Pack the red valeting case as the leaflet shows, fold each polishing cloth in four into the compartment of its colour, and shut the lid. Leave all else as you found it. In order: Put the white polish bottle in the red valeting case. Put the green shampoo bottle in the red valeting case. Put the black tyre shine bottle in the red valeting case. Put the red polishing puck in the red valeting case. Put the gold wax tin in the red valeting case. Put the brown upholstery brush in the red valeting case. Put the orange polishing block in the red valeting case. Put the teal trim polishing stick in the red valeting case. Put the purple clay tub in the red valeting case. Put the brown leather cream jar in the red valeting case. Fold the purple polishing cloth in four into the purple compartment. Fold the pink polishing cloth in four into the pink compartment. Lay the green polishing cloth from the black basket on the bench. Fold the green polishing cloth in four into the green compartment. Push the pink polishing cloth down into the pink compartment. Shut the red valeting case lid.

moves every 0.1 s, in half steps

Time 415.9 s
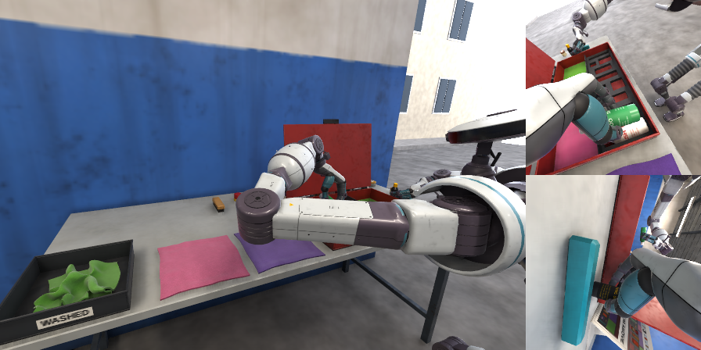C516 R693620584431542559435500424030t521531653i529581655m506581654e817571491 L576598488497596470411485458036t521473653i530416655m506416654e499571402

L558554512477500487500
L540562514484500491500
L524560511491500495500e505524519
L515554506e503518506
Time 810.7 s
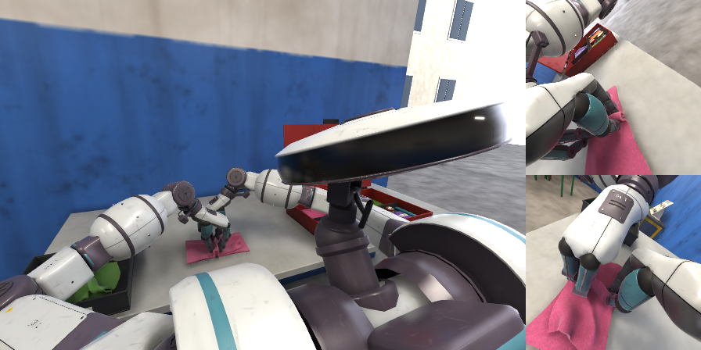C516 R453626469500600496408499460001t522540654i527562654m505561654e581588453 L461626450499600509409502459007t520459654i529432655m505431656e384598342

R499476502 L501476498
R499470502i501481492 L501468498502500501500
R502466501503498499500 L501464498
R502458501504498500500 L501458498502500504500
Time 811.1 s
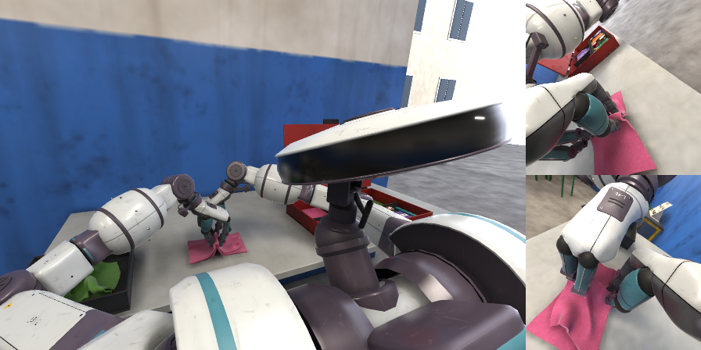C516 R453619469500600497409499459000t524541654i531562655m506561654e581585453 L461619450498600509409502459007t520459654i529432655m505431656e384595343

R500452500503500502500e502470504 L500454500
R500450500503500502500 L500448500503498502500
R501450498503500502500 L501448498503498502500
R501450498503500502500 L500450500503500502500e495472504
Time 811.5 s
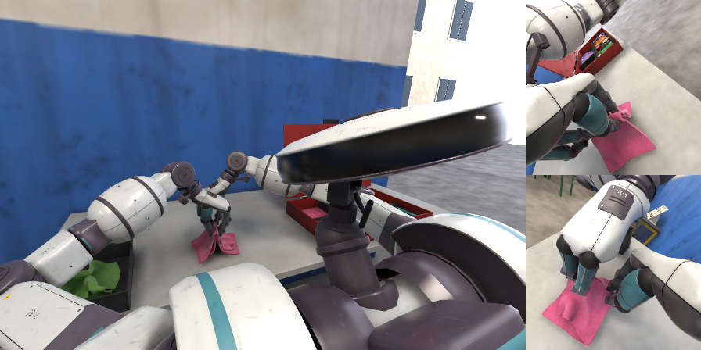C516 R453608469499600499408499460000t524541654i531562655m506561654e581579454 L461608450496599512409502459007t520459654i529432655m505431656e384591345

R502450501504498500500 L500450500503500502500
R501450503504498500500 L501450498503500502500
R497448501503500502500 L501450498
R500450500503500502500e499470502 L499450497502500501500
